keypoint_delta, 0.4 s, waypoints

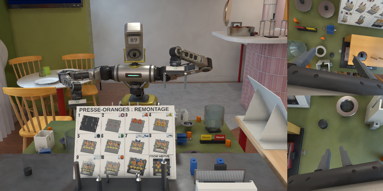R -423 657 1535, 9 89 -44, -96 -3 -27, 28. L 179 452 1522, -4 96 -29, -99 0 14, 110. Base. Camera 762, -1 31 95, 100 2 0

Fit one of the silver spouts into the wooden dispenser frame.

R500500501501500499501500499 L500500500 B526502568
